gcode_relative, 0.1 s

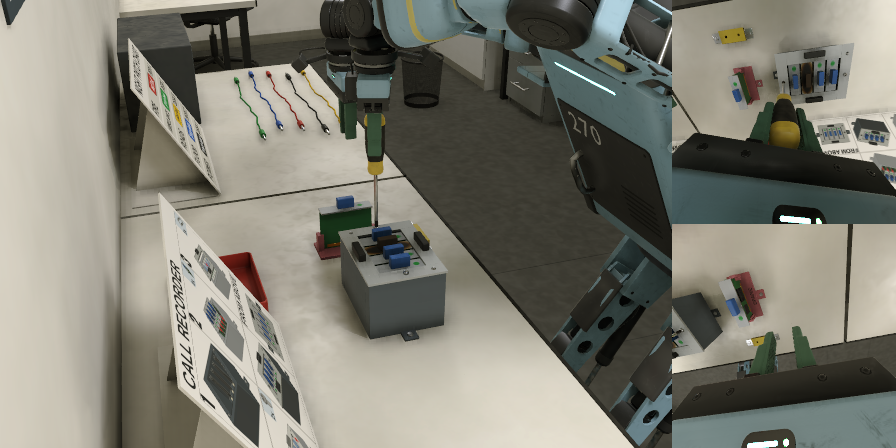R 463 -289 200, 0 0 -100, 1 -100 0, 24. L 478 -66 260, 1 1 -100, 35 94 1, 29. Base. Camera 794 965 702, -20 -85 -48, -97 25 -4

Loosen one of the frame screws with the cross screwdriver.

T2 G91 G1 X0.5 Y0.4 Z0.0 A-0.1 B0.2 C1.7 S0.0
